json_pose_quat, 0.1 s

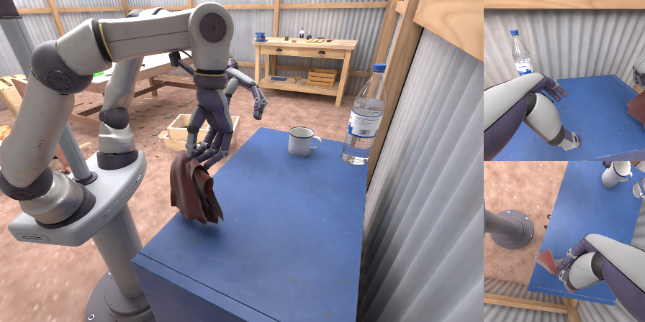R 494 -228 190, -42 -55 -72, 45 57 -69, 0, tips 18 50 134, 23 63 139, 5 59 137, -14 74 134. L 567 49 180, -6 -56 -82, -98 18 -6, 85, tips 17 -1 137, 27 -102 138, 5 -102 138, -16 -102 134. Camera 658 -655 463, -11 83 -54, 99 12 -2
{"right": {"position": [0.494, -0.228, 0.190], "rotation": [0.115, -0.302, -0.877, 0.355], "gripper": 0.000, "thumb": [0.018, 0.050, 0.134], "index": [0.023, 0.063, 0.139], "middle": [0.005, 0.059, 0.137], "ring": [-0.014, 0.074, 0.134]}, "left": {"position": [0.567, 0.049, 0.180], "rotation": [0.209, 0.604, -0.740, 0.210], "gripper": 0.085, "thumb": [0.017, -0.001, 0.137], "index": [0.027, -0.102, 0.138], "middle": [0.005, -0.102, 0.138], "ring": [-0.016, -0.102, 0.134]}}

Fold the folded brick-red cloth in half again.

{"right": {"position": [0.491, -0.236, 0.194], "rotation": [0.131, -0.375, -0.853, 0.339], "thumb": [0.021, 0.074, 0.122], "index": [0.021, 0.042, 0.129], "middle": [0.005, 0.050, 0.133]}, "left": {"position": [0.559, 0.024, 0.174], "rotation": [0.264, 0.584, -0.731, 0.234], "index": [0.028, -0.101, 0.138]}}
